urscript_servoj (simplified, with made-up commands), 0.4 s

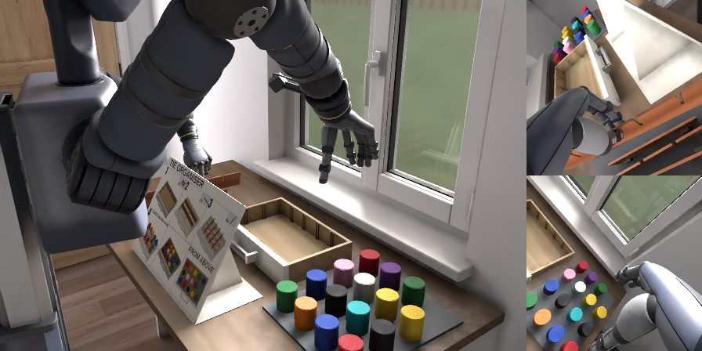R joints -26 146 30 120 110 -28 33, 491 -146 407, 0 0 -100, 87 50 0, 96, tips 15 -12 123, 21 106 124, 4 106 125, -13 107 122, -28 104 102. L joints 90 91 -119 82 131 -65 -105, 350 532 135, -1 7 -100, -22 97 7, 0, tips 15 -41 123, 25 -53 125, 6 -54 125, -10 -43 56, -22 -42 51. Torso joints 755. Camera 47 -913 753, 32 87 -38, 93 -36 -2
right: servoj([-0.4465, 2.5405, 0.5222, 2.0931, 1.9204, -0.4835, 0.5746])
right: rq_move(0)
right: set_thumb([0.015, -0.012, 0.123])
right: set_index([0.021, 0.106, 0.124])
right: set_middle([0.004, 0.106, 0.125])
right: set_ring([-0.013, 0.107, 0.122])
right: set_little([-0.028, 0.104, 0.102])
left: servoj([1.5630, 1.5945, -2.0720, 1.4358, 2.2891, -1.1277, -1.8287])
left: rq_move(255)
left: set_thumb([0.015, -0.041, 0.123])
left: set_index([0.025, -0.053, 0.125])
left: set_middle([0.006, -0.054, 0.125])
left: set_ring([-0.010, -0.043, 0.056])
left: set_little([-0.022, -0.042, 0.051])
set_torso([0.755])

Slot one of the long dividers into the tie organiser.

left: servoj([1.5649, 1.5867, -2.0639, 1.4323, 2.2935, -1.1272, -1.8096])
left: set_thumb([0.021, -0.078, 0.100])
left: set_index([0.019, -0.033, 0.115])
left: set_middle([0.004, -0.035, 0.114])
left: set_ring([-0.011, -0.044, 0.055])
